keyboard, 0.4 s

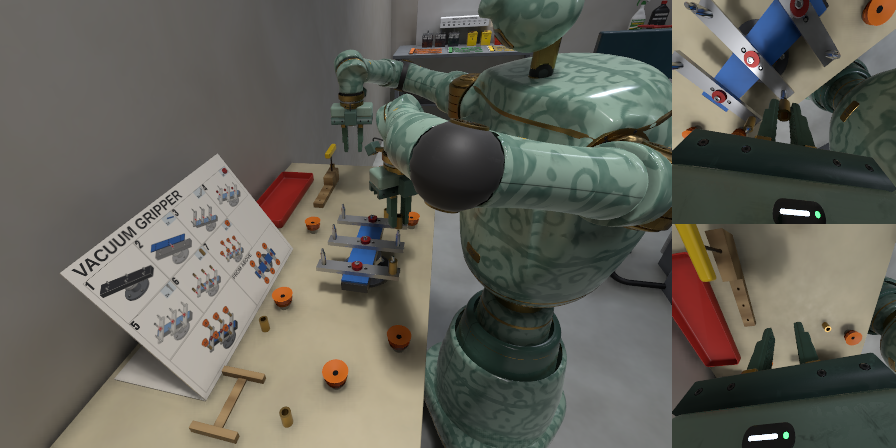R 23 386 974, -1 100 1, 99 1 -14, 28. L 103 413 626, 0 100 1, 94 -1 34, 17. Base. Camera 566, -4 55 83, 100 7 0

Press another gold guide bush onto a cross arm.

L> a1 f22 x17
